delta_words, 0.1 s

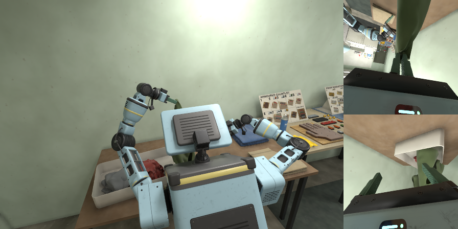R 303 642 1067, -76 58 29, -16 27 -95, 110. L -16 335 965, 75 54 37, -44 0 90, 6. Base. Camera 906, -4 40 92, 100 9 0

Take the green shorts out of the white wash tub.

R near 28 tipnear 6 ccw 4 L up 1 tipaway 0 close 1 B500500500
